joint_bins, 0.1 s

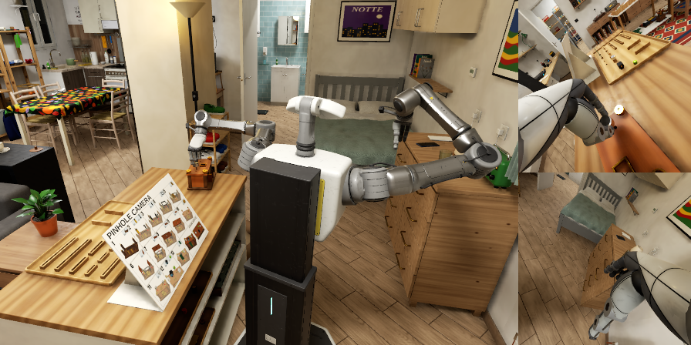R joints 76 71 -31 111 -102 102 -129, 546 -238 327, 0 0 -100, 100 0 0, 104, tips 9 -10 133, 25 112 135, 7 113 135, -11 113 131. L joints 83 32 107 89 -124 -93 93, 241 668 149, 0 3 -100, 94 33 1, 11, tips 15 -31 134, 16 -68 135, 7 -48 68, -11 -46 60. Torso joints 696. Base. Camera -930 -368 808, 79 44 -42, 49 -87 0

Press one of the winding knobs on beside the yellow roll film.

128 128 128 128 128 128 128 255 128 128 128 128 128 128 128 128 128 128 128 128 127 126 127 130 130 131 130 0 128 128 128 128 128 128 128 128 128 128 128 128 128 128 128 128
